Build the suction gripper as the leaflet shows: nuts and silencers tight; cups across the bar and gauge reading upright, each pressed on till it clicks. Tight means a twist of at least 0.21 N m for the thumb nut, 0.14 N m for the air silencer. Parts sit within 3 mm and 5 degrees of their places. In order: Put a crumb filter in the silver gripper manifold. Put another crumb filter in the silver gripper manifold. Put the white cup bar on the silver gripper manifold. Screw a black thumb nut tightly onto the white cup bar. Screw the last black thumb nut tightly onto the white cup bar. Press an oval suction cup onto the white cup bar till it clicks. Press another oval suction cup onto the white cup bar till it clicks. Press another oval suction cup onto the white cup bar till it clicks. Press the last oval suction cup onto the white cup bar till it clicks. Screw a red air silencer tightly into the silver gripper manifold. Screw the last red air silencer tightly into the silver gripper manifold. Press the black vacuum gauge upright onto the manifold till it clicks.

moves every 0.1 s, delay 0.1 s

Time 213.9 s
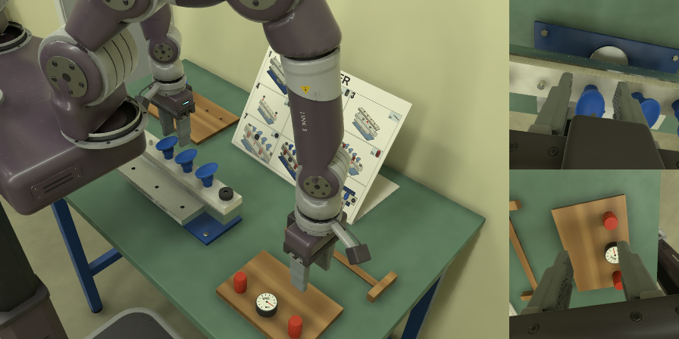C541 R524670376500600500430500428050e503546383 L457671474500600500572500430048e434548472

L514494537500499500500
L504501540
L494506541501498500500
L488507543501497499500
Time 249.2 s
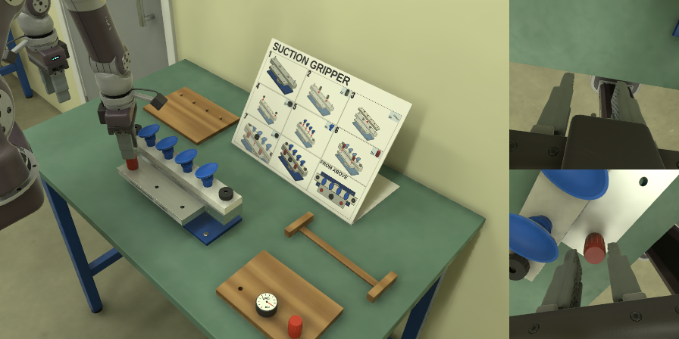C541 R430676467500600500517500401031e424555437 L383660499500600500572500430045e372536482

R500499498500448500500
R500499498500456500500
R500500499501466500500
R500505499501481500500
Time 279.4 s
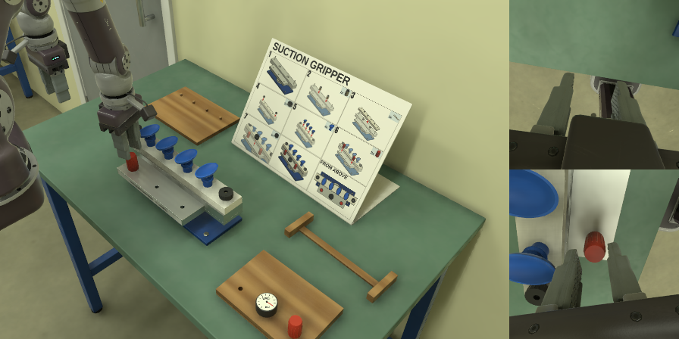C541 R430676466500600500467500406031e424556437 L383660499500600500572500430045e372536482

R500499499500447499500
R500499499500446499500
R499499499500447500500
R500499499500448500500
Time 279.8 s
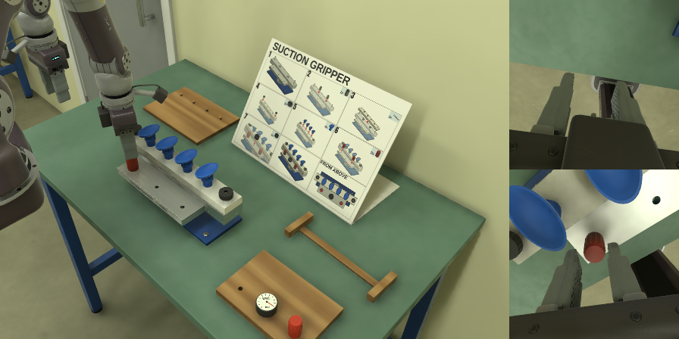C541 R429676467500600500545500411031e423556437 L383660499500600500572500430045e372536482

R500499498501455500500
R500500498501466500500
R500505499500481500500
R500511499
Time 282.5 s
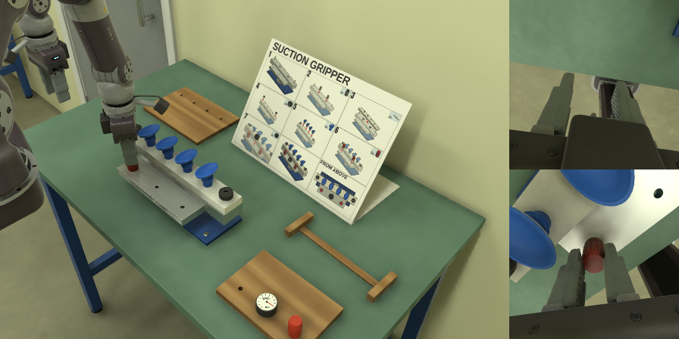C541 R430681467500600500504500400024e424560438 L383660499500600500572500430045e372536482

R500499499501553500500
R501499499500552501500
R500499499501552501500
R500499499501551500500
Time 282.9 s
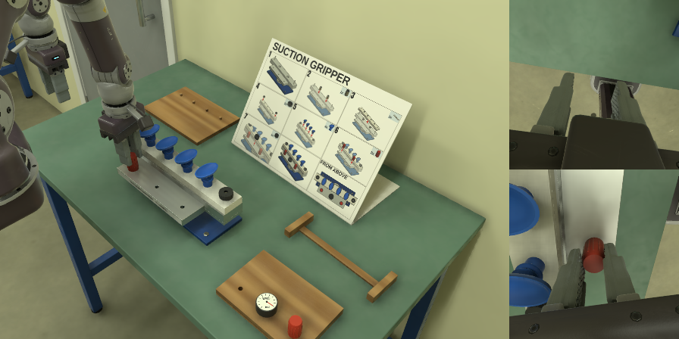C541 R430681466500600500432500427024e424560438 L383660499500600500572500430045e372536482

R500499499500544500500
R500499499500534500500
R500499499500520500500
hold
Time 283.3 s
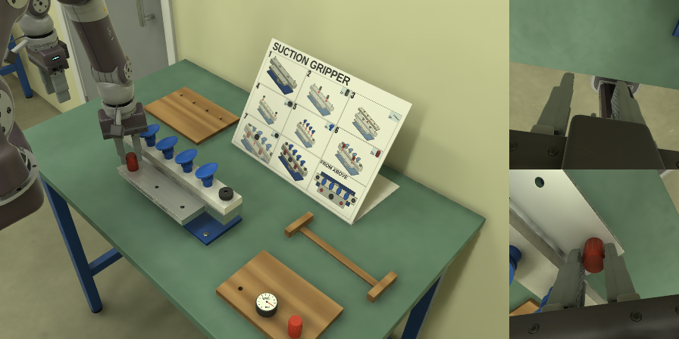C541 R430681466500600500404500473024e424560438 L383660499500600500572500430045e372536482

hold
R501499499501501500500
hold
hold
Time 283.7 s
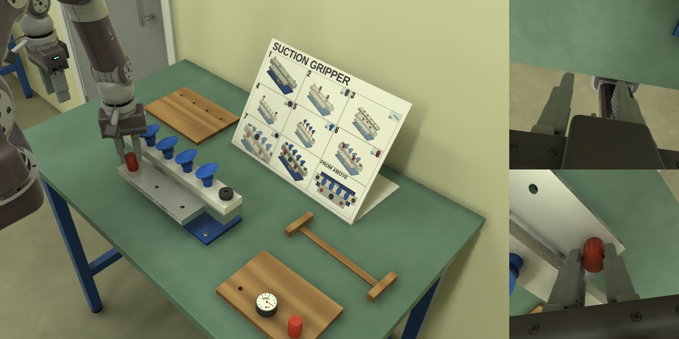C541 R430681466500600500402500479024e424560438 L383660499500600500572500430045e372536482

R501499499500514500500
R500499499500526500500
R500499499500520500500
R501499499501508500500
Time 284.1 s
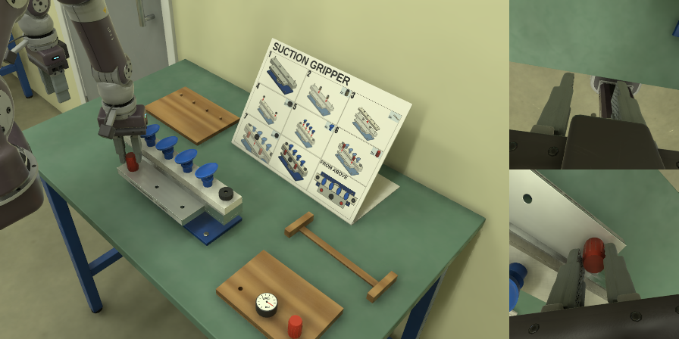C541 R429681466500600500400500497025e424560438 L383660499500600500572500430045e372536482

hold
hold
R501499499500501500515
R501499499500501500508
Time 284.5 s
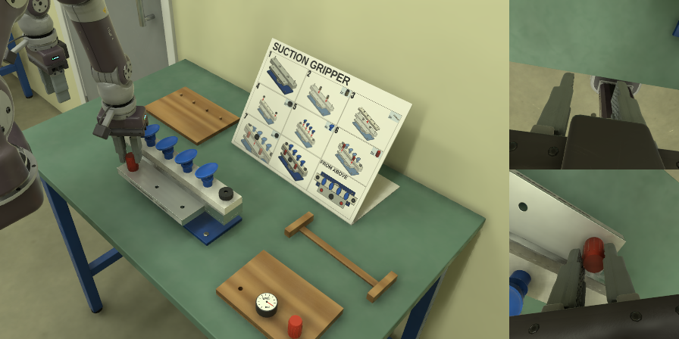C541 R429681466500600501400500504024e424560438 L383660499500600500572500430045e372536482

hold
hold
hold
R499498498
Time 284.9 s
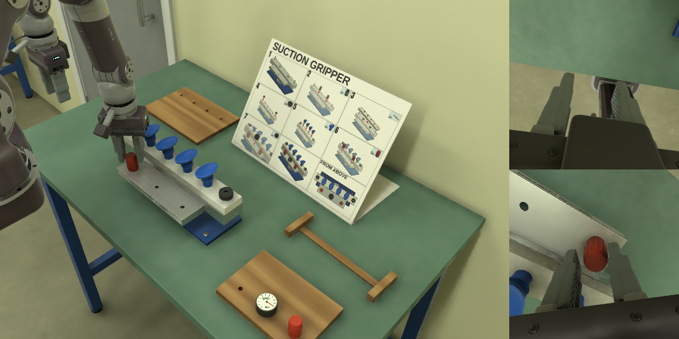C541 R430681466500600501400500505032e424560438 L383660499500600500572500430045e372536482

R499496499
R500493499
R500490499
R499488498
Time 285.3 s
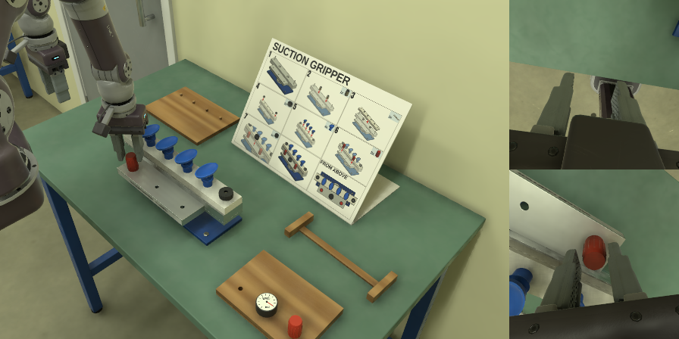C541 R430680466500600501400500505032e424559438 L383660499500600500572500430045e372536482

R497489497
R498493497
hold
hold
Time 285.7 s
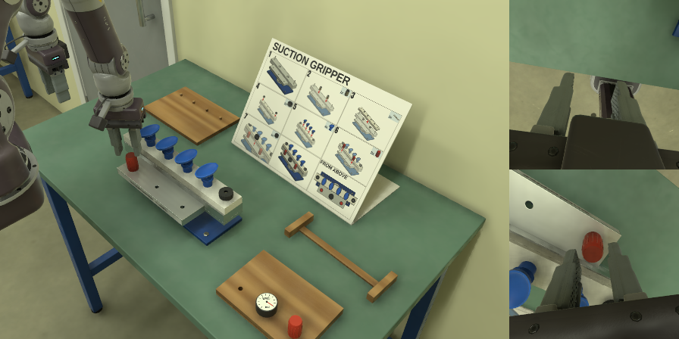C541 R429676465500600501400500505032e423555436 L383660499500600500572500430045e372536482

hold
R504497490500499500500
R509495478500497500503
R516494467500494500500
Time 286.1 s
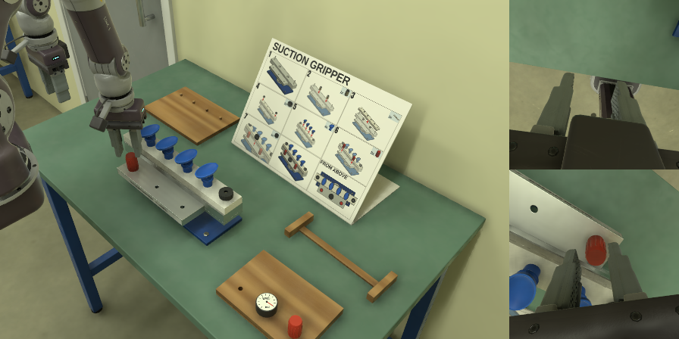C541 R430675463500600501400500503032e424555436 L383660500500600500572500430045e372536482

R521494459500492500505
R527496458500490499500
R531499460500489499500
R534500463499488500500
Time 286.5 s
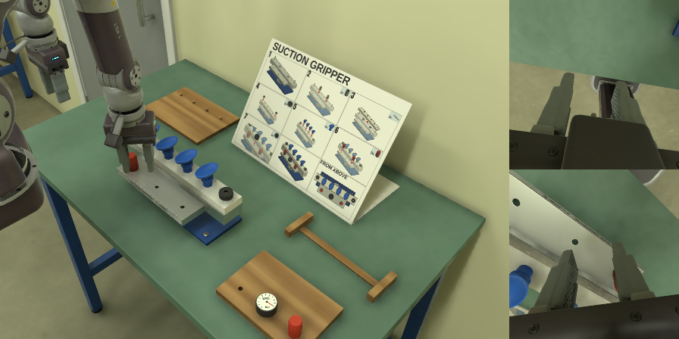C541 R442673445500600501401500488040e434549427 L383660499500600500572500430045e372536482

R535500464499487500500
R536501464500486499500
R536501464500486499500
R537502463499486500500
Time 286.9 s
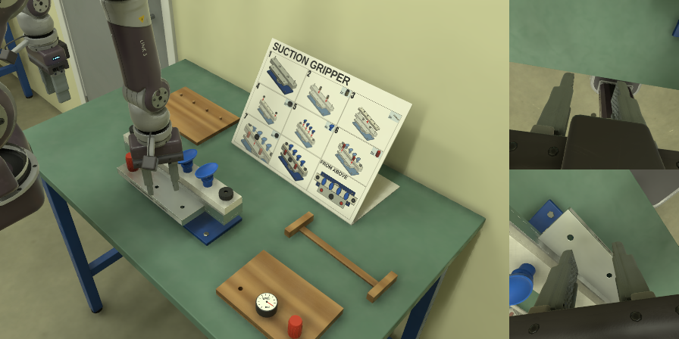C541 R455674432500600501404500471040e445548421 L383660499500600500572500430045e372536482

R538502464499485500500
R538502465500485499500
R537501465500485499500
R536501465500485499500
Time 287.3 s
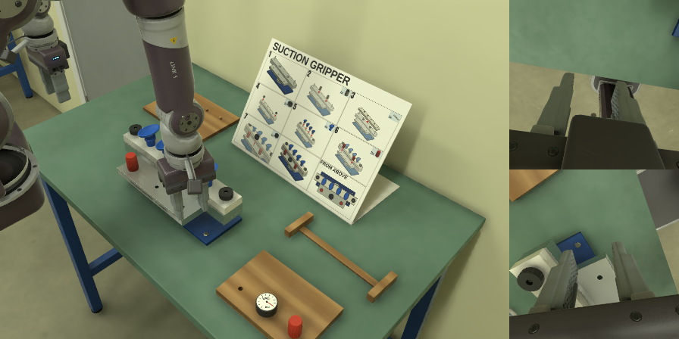C541 R471675417500600501413500451040e458549409 L383660499500600500572500430045e372536482

R535501464500485499500
R534503463500485499500
R534506464499485499500
R534509465499485499500
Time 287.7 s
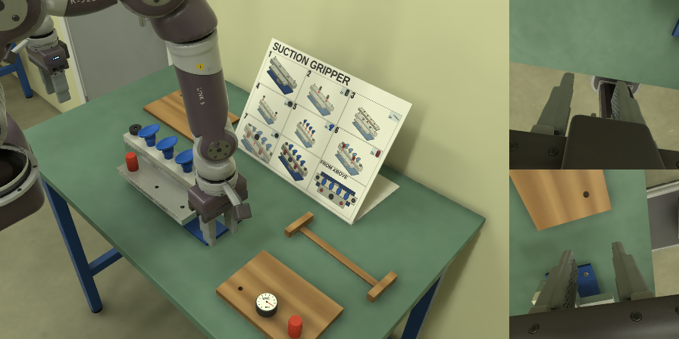C541 R486676402500600502426501433040e468551396 L383660499500600500572500430045e372536482

R535511465499486499500
R536511465499487499500
R536511465499487499500
R535510465500488499500
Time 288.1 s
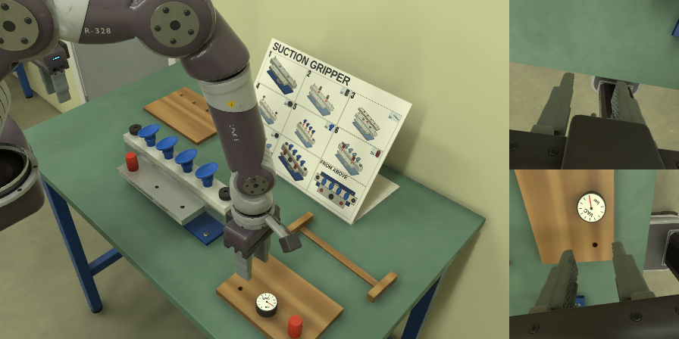C541 R501681387499600501442500419040e476557384 L383660499500600500572500430045e372536482

R534510466500489499500
R529513472499491499500
R522516479499492499500
R515515485
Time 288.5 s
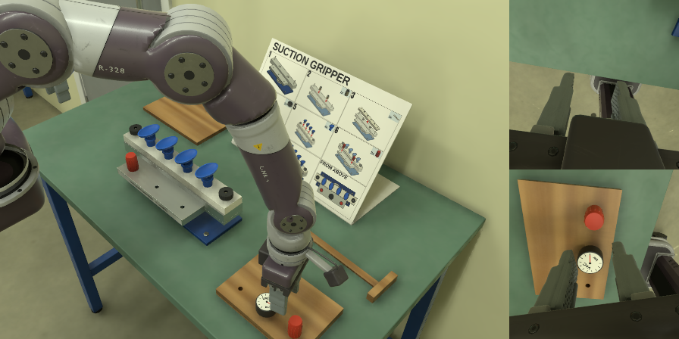C541 R515687374499600501455501411040e482566373 L383660499500600500572500430045e372536482

R510512490
R505507495
hold
hold
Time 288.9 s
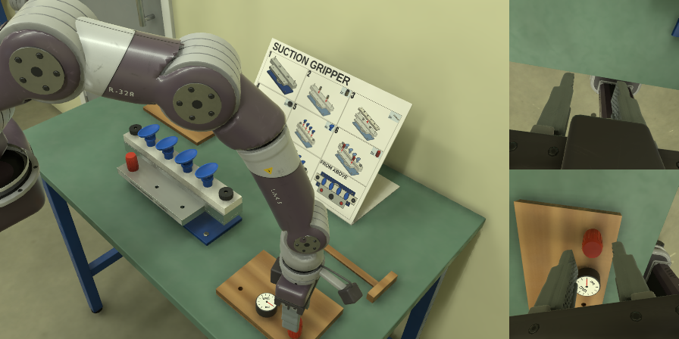C541 R519691371500600501457501410040e484573370 L383660499500600500572500430045e372536482

hold
hold
hold
R498498501
hold
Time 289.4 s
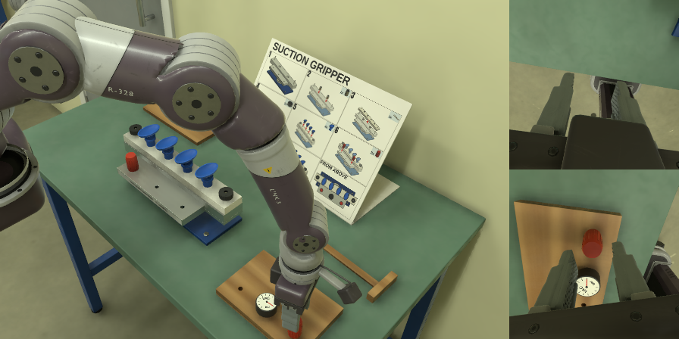C541 R519691371500600501457501410040e484573370 L383660499500600500572500430045e372536482

hold
hold
R500503501
R501508501
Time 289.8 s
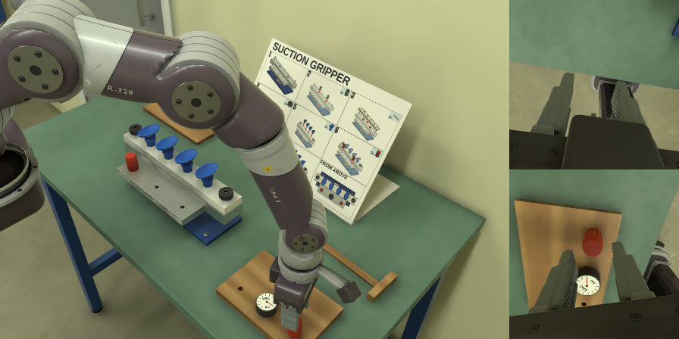C541 R519692371500600501457501410040e484573371 L383660499500600500572500430045e372536482

R500510500
R500511500
R500511500
R499510500
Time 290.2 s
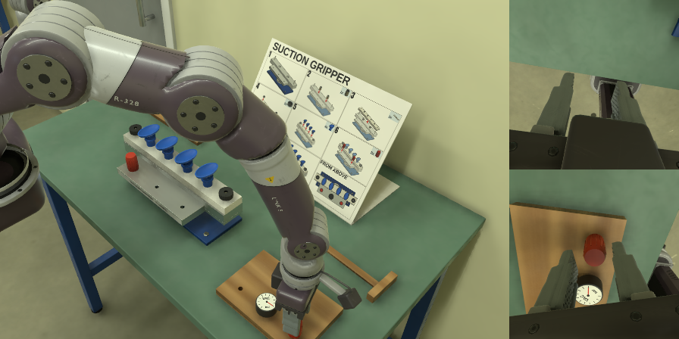C541 R519696371500600501457500410040e485577371 L383660499500600500572500430045e372536482

R500507500
R499504500
R499501500
hold
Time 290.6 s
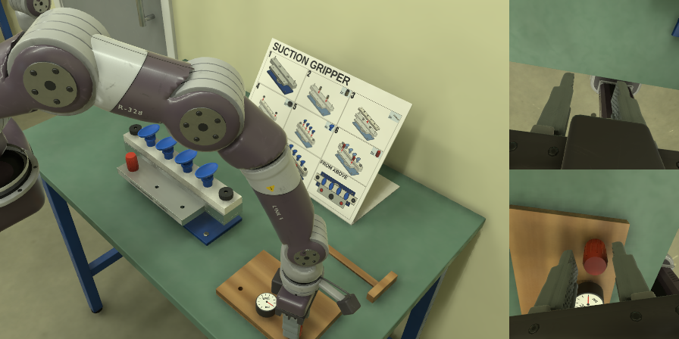C541 R519699371500600501457501410040e485581371 L383660499500600500572500430045e372536482

R499499499
hold
R499499500
hold
R499499500500500500496
hold
R499499500500500500496
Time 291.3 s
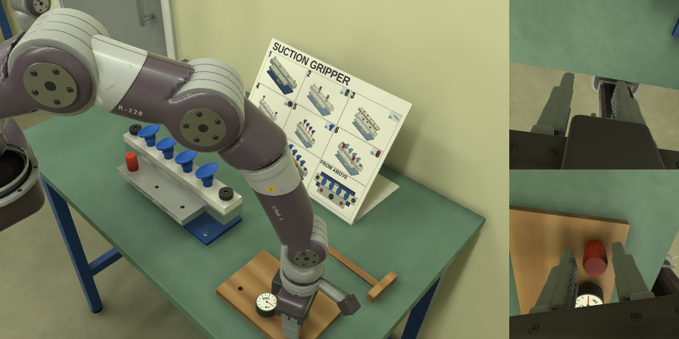C541 R519700371500600501457501410036e485581371 L383660499500600500572500430045e372536482

hold
R498499500500500499496
hold
R499498500500500500496
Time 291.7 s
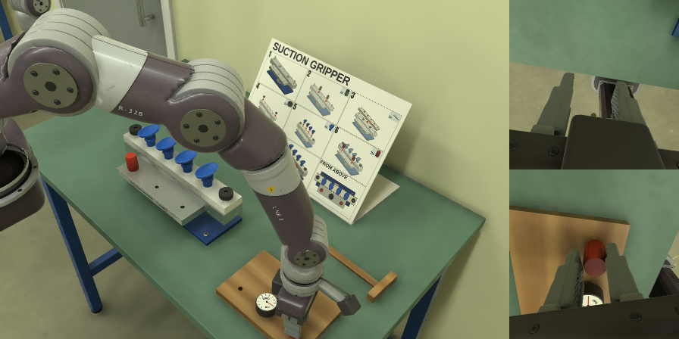C541 R519700371500600501457501410028e485581371 L383660499500600500572500430045e372536482

hold
R499499500500500500496
hold
R499499500500500500496
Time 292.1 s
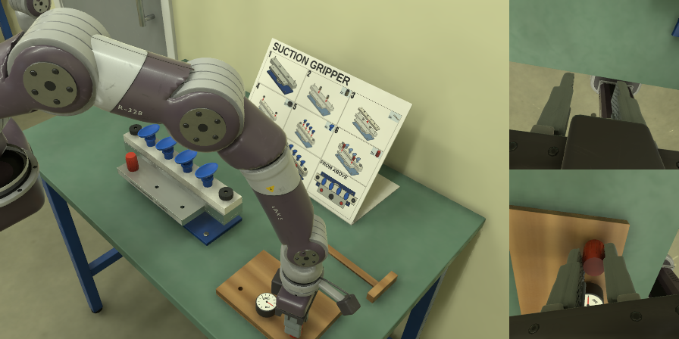C541 R519700371500600501457500410024e485581371 L383660499500600500572500430045e372536482

hold
R499499500500500500505
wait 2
R499490500
R498480500500499499500
R495472503500497500500
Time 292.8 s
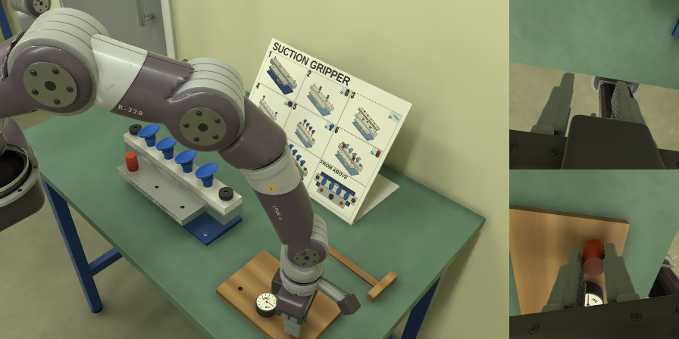C541 R519698371500600501457500410024e485580371 L383660499500600500572500430045e372536482

R491470506500495501500
R485474514500492501500
R479482522500490500500
R473488527500489500500
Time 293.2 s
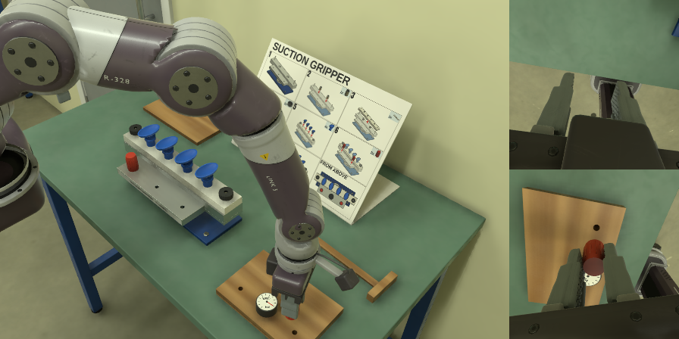C541 R516687375501600500464501407024e483568373 L383660499500600500572500430045e372536482

R470491528500488501500
R470492529501487501500
R470493529501487501500
R470493528500486501500
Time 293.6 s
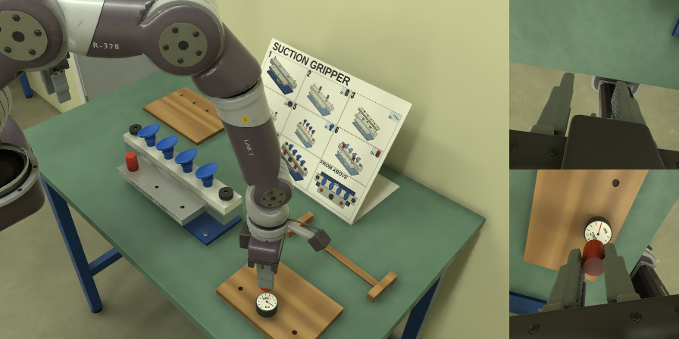C541 R505683387501600500481500402024e478561382 L383660499500600500572500430045e372536482

R470492527500486500500
R470492527501485500500
R470492527501485501500
R470492527500485501500
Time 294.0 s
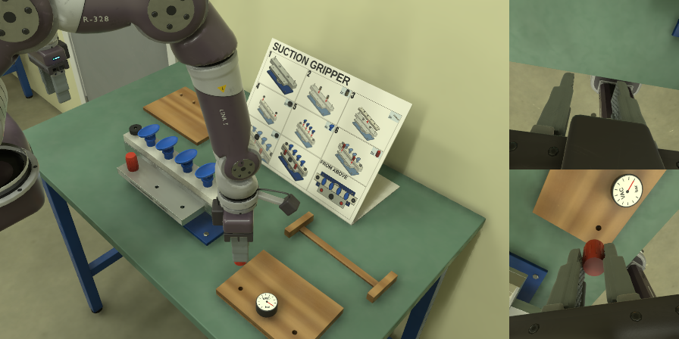C541 R493680399501600500502500400024e472556392 L383660499500600500572500430045e372536482

R471493527500485501500
R472494529500485500500
R472496530501486500500
R473498531501486501500
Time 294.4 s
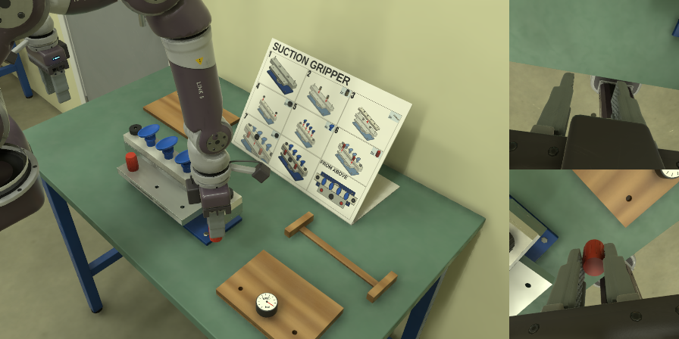C541 R480677411501600500524500403024e465552402 L383660499500600500572500430045e372536482

R474500532501487501500
R475500533501488500500
R476500532501488500500
R479500528500489500500
